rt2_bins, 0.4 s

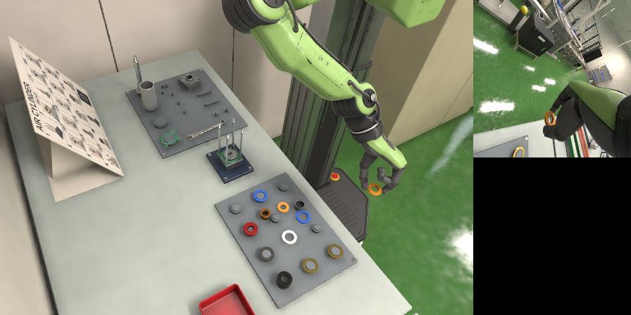R 373 -297 187, 27 -27 -93, 66 75 -3, 16, tips 15 26 124, 15 69 125, 6 44 71, -10 41 62. Base. Camera 639 -836 881, -54 34 -77, 49 87 3

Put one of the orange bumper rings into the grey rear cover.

0 128 128 128 128 128 128 220 128 128 128 128 128 128 128 128 128 128 128 128 128 128 107
